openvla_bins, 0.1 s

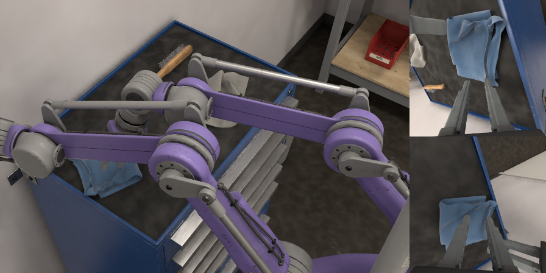R -215 63 1150, -38 64 67, -82 10 -56, 29. L -317 34 1199, 39 15 91, -67 73 17, 25. Camera 1974, 2 -64 -77

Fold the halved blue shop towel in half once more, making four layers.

118 135 126 127 128 130 102 128 129 129 128 127 126 91
